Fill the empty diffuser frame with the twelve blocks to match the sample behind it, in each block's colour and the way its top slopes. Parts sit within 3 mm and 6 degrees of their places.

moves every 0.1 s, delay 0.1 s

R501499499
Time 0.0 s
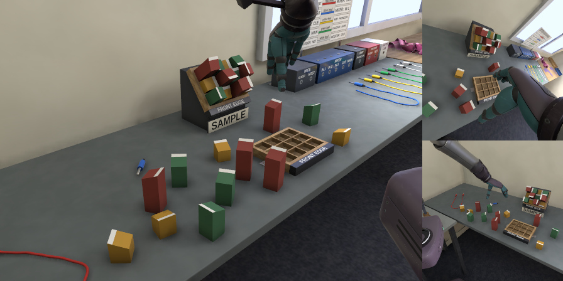C528 R538558430500600500499500600096t515488623i521606624m504606625r487607622l472604602e592453353

hold
Ri501500500r500489501l500498501
Ri502500500m501500500r500458494l502476507
Ri502500500m502500500r502437467l506446496
Rr503449447l507439468
Rr502476456l505461455
Rl501489465
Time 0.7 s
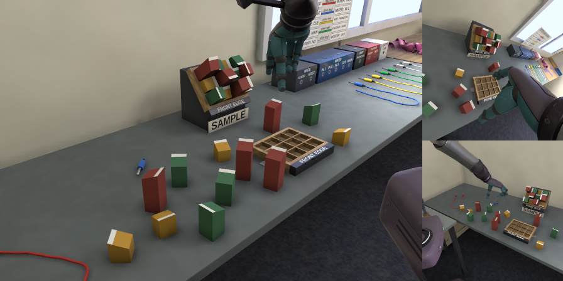C528 R538558430500600500499500600096t515488623i523606624m506606625r490540574l479538577e592453353

Rr500500496l500501484
Rr500500498l500501494
Rr500501496l501500497 B500499503
B502496512
Rr500500498 B503491525
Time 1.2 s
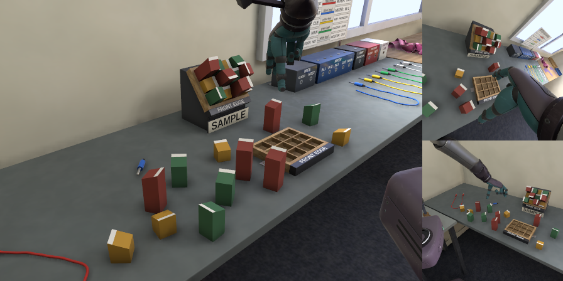C528 R537558430500600500498500600096t515488623i523606624m506606625r490540568l479539560e592453353

Rr500500499 B505487537
B507483548
B509480558
B510477567
B511475574
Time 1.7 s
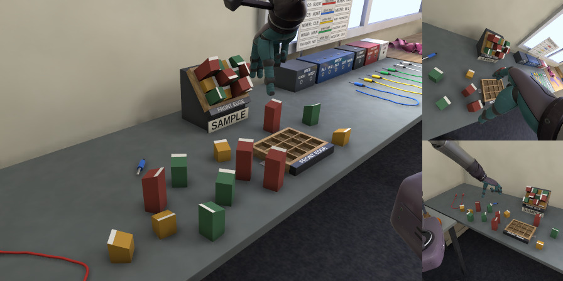C528 R527558421500600500482500598096t515488623i523606624m506606625r490540566l479539560e593452355

B511473578
B512473581
B512473581
B512473580
B511474576
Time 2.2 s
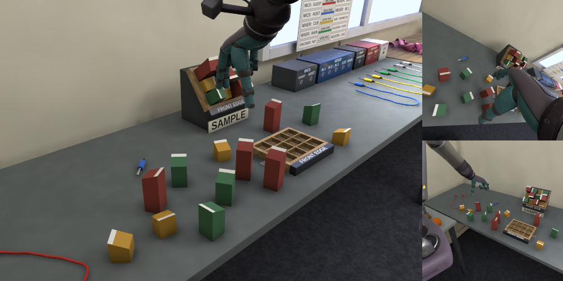C528 R511558402500600500455500589096t515488623i523606624m506606625r490540566l479539560e594453357

B511476570
B510478563
B508481554
B506485543
B504490531
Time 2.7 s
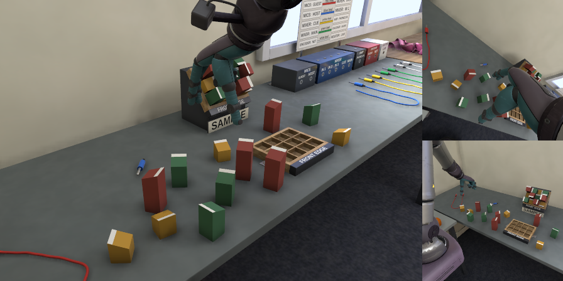C528 R503558384500600500436500577096t515488623i523606624m506606625r490540566l479539560e593453359

B502494519
hold
hold
hold
hold
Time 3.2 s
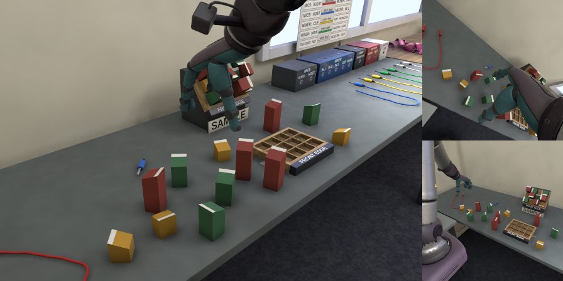C528 R502558380500600500432500573096t515488623i523606624m506606625r490540566l479539560e593453359

R495504498500497500500t500502501i501497501m500498500
R486511495500493500500t500512501i500485501m500488500
R475520492500488500500t500511501
R467526489500484500500t500513501i500489500m500488500
R459531488500480501500t500512500i500491500m500488500
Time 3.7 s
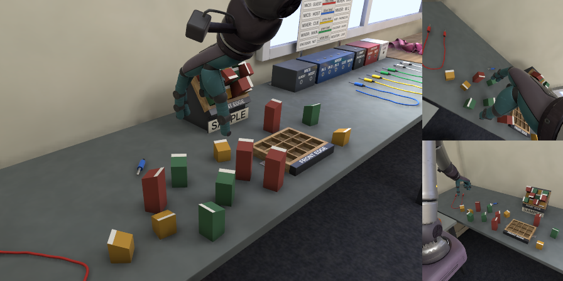C528 R495563378501600500424500566077t515500624i523590625m506594625r490540566l479539560e587456362

R455534486500478501500t500506500i500495500m500490500
R453537485500477501500t500504500i500496500m500495500
R453538484499477501500t500503500l500500499
R454541485500476501500t500514499i500494500m500495499r500501498l500500498
R456544487499476501500t500503500i500498500m500498500r500501500l500500499
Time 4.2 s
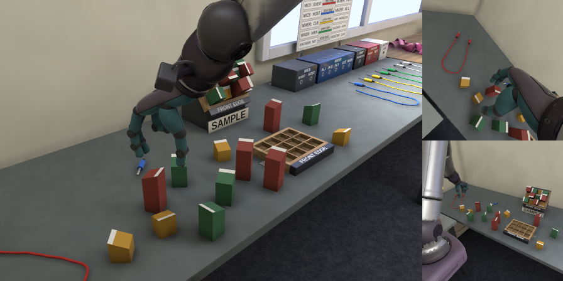C528 R477577372501600500409501541061t515509625i523585626m506585625r490540566l479539560e569469370

R461548489500476501500t501513499i500492499m500492499r500500498l500500498e463553531
R466550491500477501500t500495500i500502499m501502500r500500501l500500501e468557534
R475549493500479501500i500503500
R484544495500483501500
R492535497499487501500
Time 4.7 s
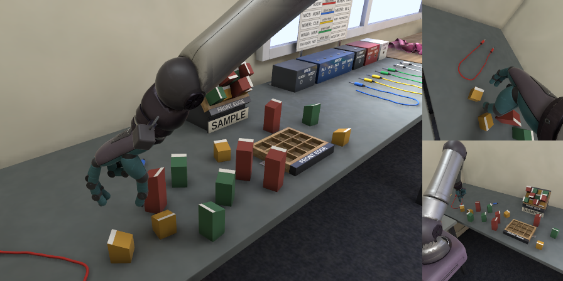C528 R462597368501600500400501510056t515512624i523583625m507583625r490540566l478539559e556491383

R497525499500490501500
R500515500
R501509500500496501500
hold
hold
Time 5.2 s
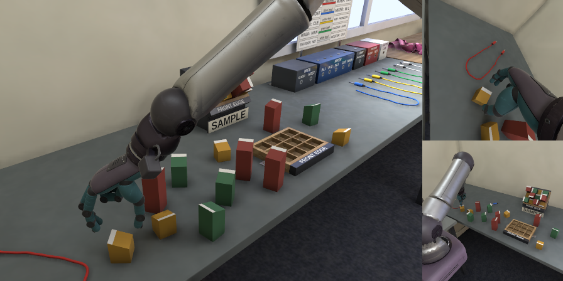C528 R460606367500600500400500498058t515511624i523584625m507584625r490540566l478539560e555498387

hold
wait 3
R503498499
hold
hold
hold
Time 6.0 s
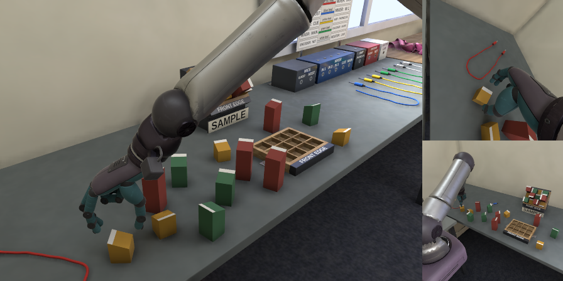C528 R461606367500600500400500497058t515511624i523584625m507584625r490540566l478539560e555498387

hold
R502508500
R502517499
R502526499
R501528499
R501523499
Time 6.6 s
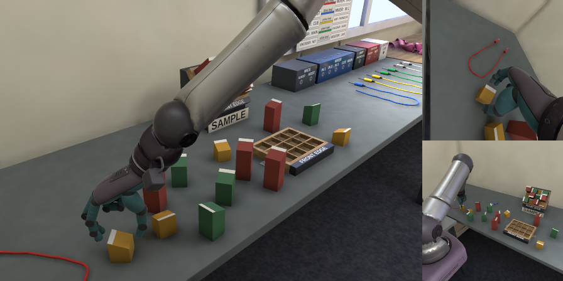C528 R461613367500600500400500497058t515511624i523584625m507584625r490540566l478539560e552501385

R501516500
R501507500
hold
hold
hold
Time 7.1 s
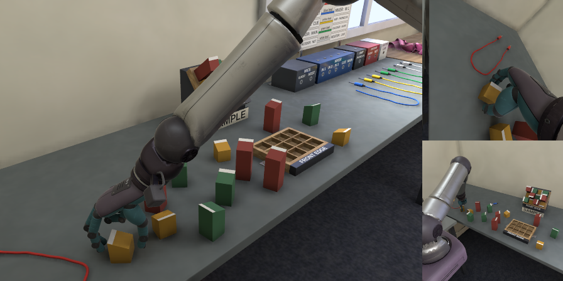C528 R461618367500600500400500497058t515511624i523584625m507584625r490540566l478539560e550503383

Rt500507500i500494500m500494500
Rt500513500i500488500m500488500
Ri500488500m500488500
Rt500502500i500496500m500496500
Rt500504500i500498500m499499500r500500499l501500499
Rt501510498i500496499m499497499r500500497l501500497
Rt501518496i499491498m499492498
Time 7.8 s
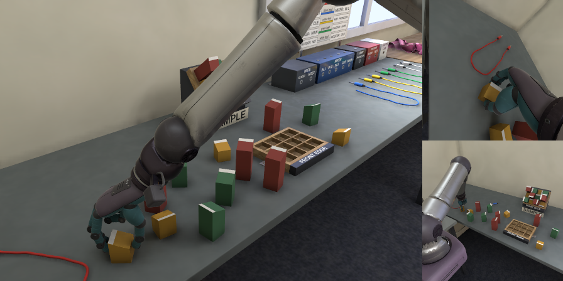C528 R461618367500600500400500497036t515521624i523573626m506573625r490540566l479539559e550503383

Rm500492498r500500497l501500497
R502498500500501500500i499490498m500491498r500500497l501501497
R503490501500502500500e503494501
R504479502500504500500r500500497l500500498e507485500
R510466507500506500500t501516496r500501497l500500498e514473501
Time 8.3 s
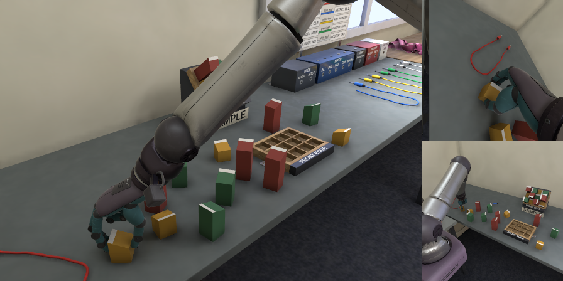C528 R461616367500600500400500499033t515523624i523571625m506572625r490540561l479540554e551501383

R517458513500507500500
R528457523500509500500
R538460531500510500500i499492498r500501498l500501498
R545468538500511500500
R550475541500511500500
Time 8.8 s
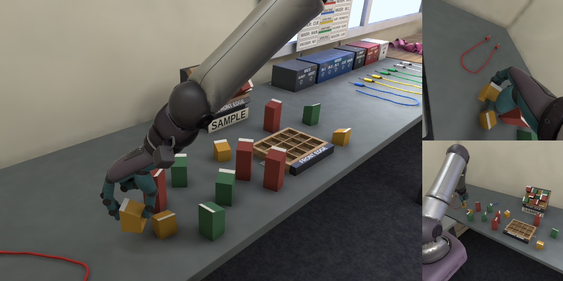C528 R470600375500600500401500510033t515523624i523571625m506571625r490542557l479540552e561483381

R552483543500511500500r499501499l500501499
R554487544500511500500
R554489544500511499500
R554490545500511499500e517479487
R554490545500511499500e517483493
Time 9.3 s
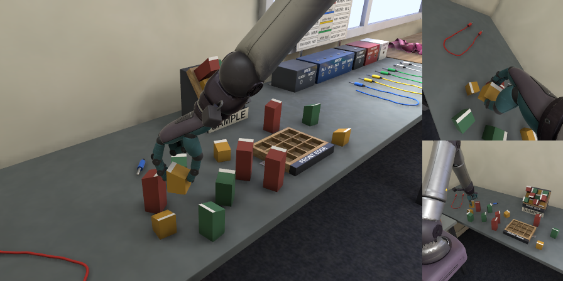C528 R493593396500600500404500528033t515523624i523571625m506571625r490542556l478542551e570470373

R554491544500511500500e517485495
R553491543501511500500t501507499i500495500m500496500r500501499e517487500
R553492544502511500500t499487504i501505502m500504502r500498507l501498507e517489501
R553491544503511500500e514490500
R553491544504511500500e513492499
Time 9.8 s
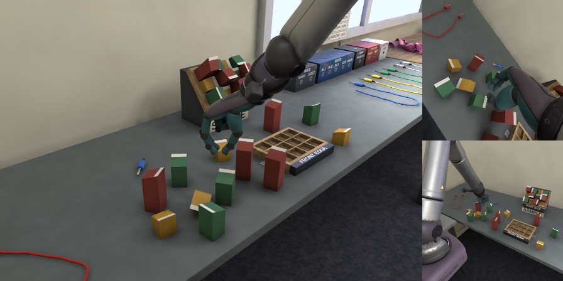C528 R512590412500600501409499541017t516533623i523565625m506565624r490541560l479540554e576465372

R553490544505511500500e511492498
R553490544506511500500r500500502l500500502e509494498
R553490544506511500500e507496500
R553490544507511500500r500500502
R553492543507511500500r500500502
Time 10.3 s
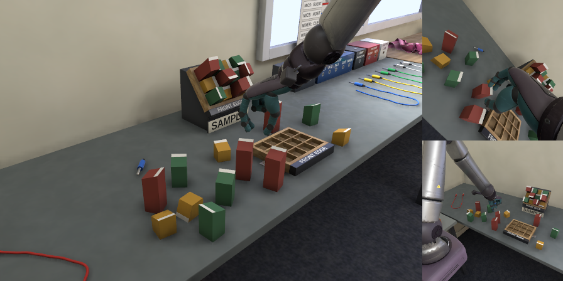C528 R534586431500600508416495555028t515525624i523569625m506568625r490540565l478539559e580462371

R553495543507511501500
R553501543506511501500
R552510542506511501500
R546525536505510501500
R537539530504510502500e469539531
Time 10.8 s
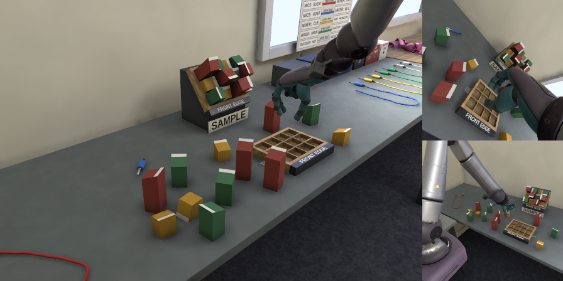C528 R555586450501599517426489566028t515525624i523569625m506568625r490540566l478540559e578466378

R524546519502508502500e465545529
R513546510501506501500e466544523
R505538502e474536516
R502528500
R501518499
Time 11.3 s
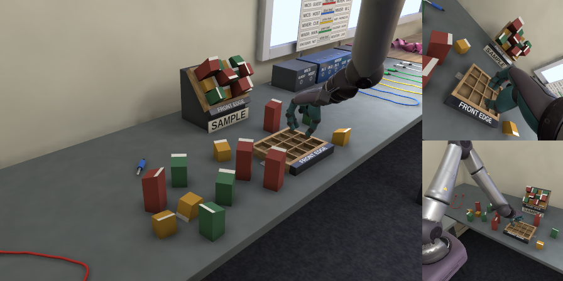C528 R563604456501598519433487573028t515525624i523569625m506568625r490540566l478540559e567482387

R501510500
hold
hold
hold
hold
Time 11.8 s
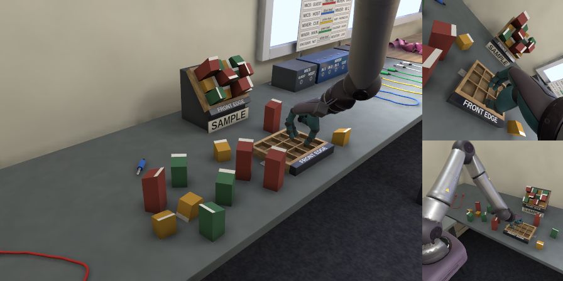C528 R563608456501598519433486573028t515525624i523569625m506568625r490540566l478540559e565484388

R500489499500497500500t500488500i500512500m500512500
R498478497500493499500t500485500i500515500m500516500
R491466492498489499500
R483460485496485499500
R472461476494482499500
R464466468493480500500e528467481
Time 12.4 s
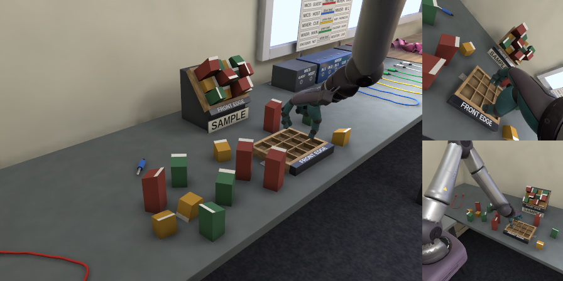C528 R559597453500599517424489564058t515510625i524583625m506584625r490540566l478540559e575472384

R456475461492479501500e518477483
R451484458492478502500
R448492457492478502500
R448497457494478502500
R449499456496478502500
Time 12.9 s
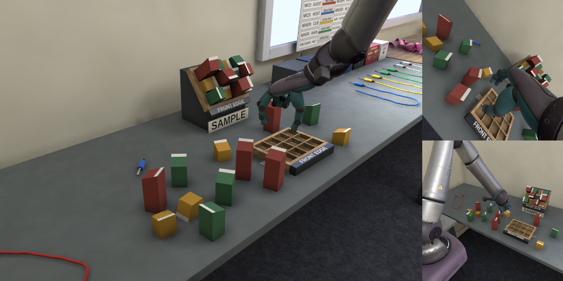C528 R537589435495600505407494536059t515510625i524583625m506584625r490540566l478540559e579466379

R450500455498478502500
R450500454499478502500
R449499455499479501500
R449499456499479500500
R448499456500479499500
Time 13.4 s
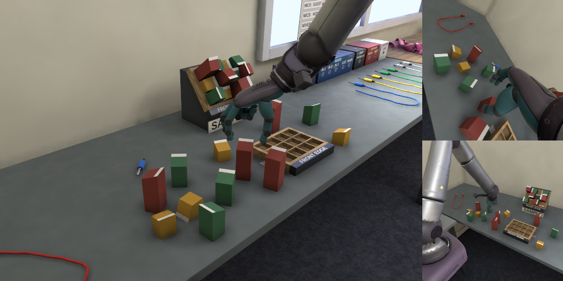C528 R518589418493600501401493509059t515510625i524583625m506584625r490540566l478540559e574468375

R448500456500478498500
R447500455500478498500
R447502455500478497500
R447505455500479497500
R450514456501479497500
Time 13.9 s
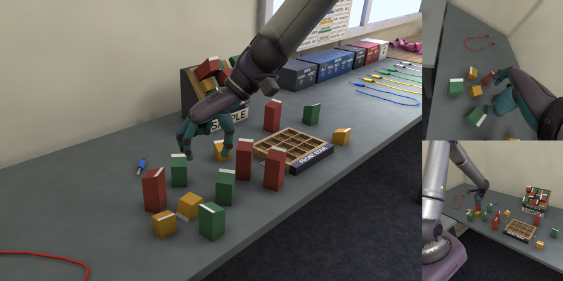C528 R496590399496600499403496477059t515510625i524583625m506584625r490540566l478540559e564473369

R454523460501479498500
R464532468501481498500
R475535478501484499500
R486532487500488500500
R494525494500491501500
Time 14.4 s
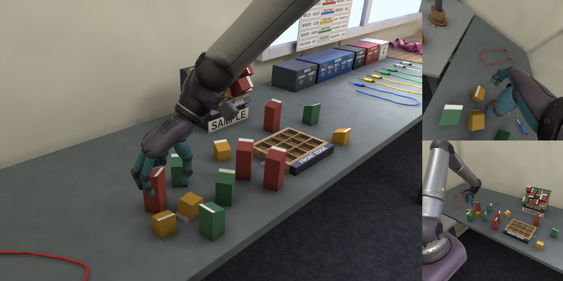C528 R479601385501600500412500452059t515510625i524583625m506584625r490540566l478540559e551487366

R498516498500494501500
R501509499
hold
hold
hold
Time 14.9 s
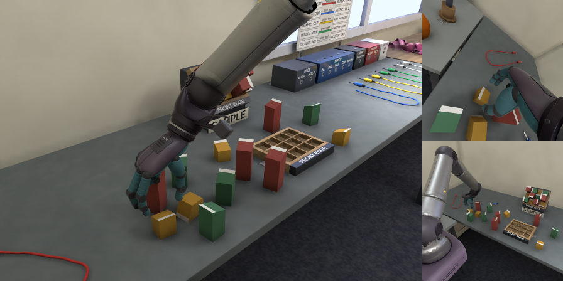C528 R478607384500600500416500446059t515510625i524583625m506584625r490540566l478540559e550491368

hold
R502507500
R502516500
R502524500
R502525500
R502521500
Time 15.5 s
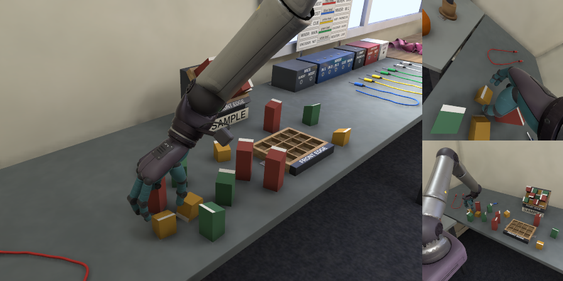C528 R478612384500600500416500446059t515510625i524583625m506584625r490540566l478540559e548495370

R502514500
hold
R501502500
hold
hold
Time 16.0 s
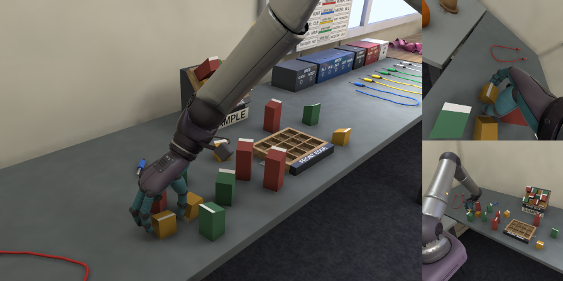C528 R478617384500600500416500446059t515510625i524583625m506584625r490540566l478540559e547498371

hold
Rt500508500i500494500m500494500
Rt500514500i500488500m500488500
Ri500488500m500488500
Rt500502500i500497500m500496500
Rt500504499i500498500m500499500r500500499
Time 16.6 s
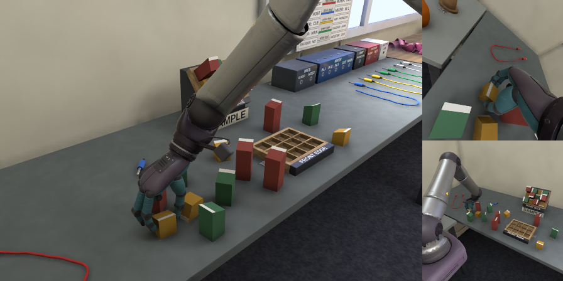C528 R478617384500600500416500446036t515522625i524573625m506573625r490540566l478540559e547498371

Rt501511498i500496499m500497499r500500497l500500498
Rt501518496i499491498m500492498l501500497
Rr500500497
R502497500i499490498m500491497r500500497l501501498
R502488500l501500498
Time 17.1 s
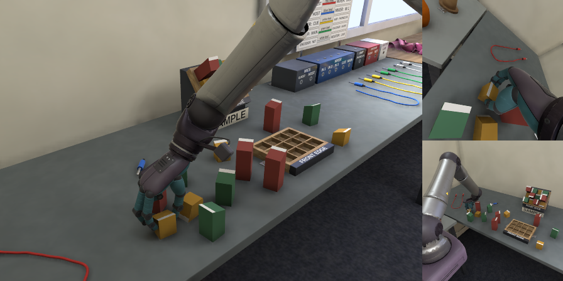C528 R478617384500600500416500446033t515524624i523572625m506572625r490540562l479540556e547498371

R502477500500501500500t502516496r500500497l500500498
R502468500500506500500m500492498l500500498
R503464501500511500500r500501497l500500498
R506463503500517500500
R509464507500521500500r500501497l500501498
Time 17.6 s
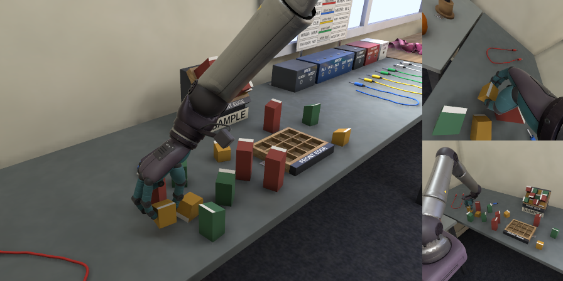C528 R479607384500600500412500452033t515524624i524571625m506572625r490541559l479540553e551488367

R514466511500524500500
R519470515500525500500
R523474518500526500500r500501499l500501499
R526478521500526500500
R528483523500526500500
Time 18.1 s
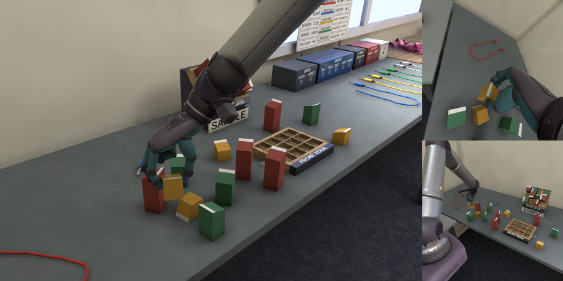C528 R485595390500600500401500485033t515524624i524571625m506572625r490542556l478542551e559476362

R529487524500525500500
R530491524500525499500
R531493525500525499500
R531495525500525500500
R531496526501525500500
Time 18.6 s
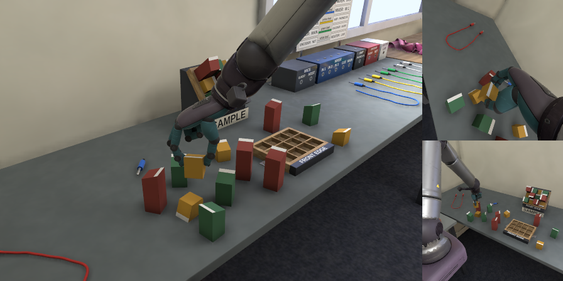C528 R497590400500600499402500522033t515524624i524571625m506572625r490542556l478542551e566469361

R531497525501525500500
R531497525501525499500
R531497524500525500500
R531497525500526500500
R531497524500526500500
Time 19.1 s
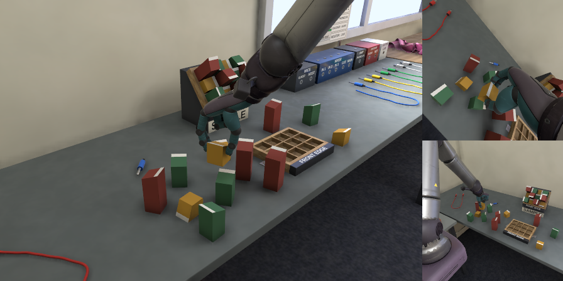C528 R509589411500600500417500555033t515524624i524571625m506572625r490542556l478542551e568466358

R531498524500525500500
R531498525501525500500
R531498525502525500500
R530497525502525500500
R530497524503525500500
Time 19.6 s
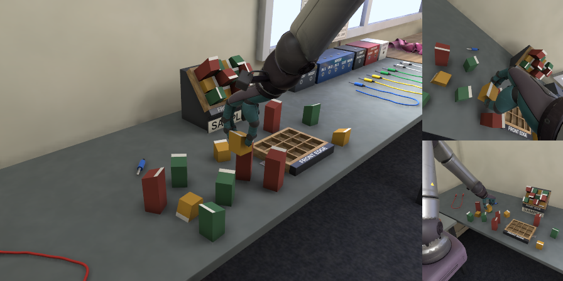C528 R522588422500600501445499583033t515524624i524571625m506572625r490542556l478542551e566467353

R531498524503525500500
R530498524504525500500
R530498524504525501500
R530498525504525501500
R530498525504525501500
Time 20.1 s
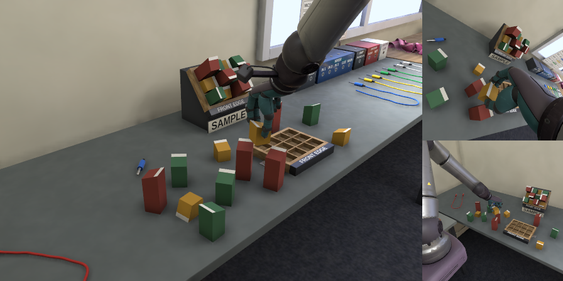C528 R533588431500600505475495597033t515524624i524571625m506572625r490542556l478542551e561471348

R529498524505525501500e489511500
R529498524505525502500e489511501
R530498524505525502500
R530500524505525503500
R530502523505525503500
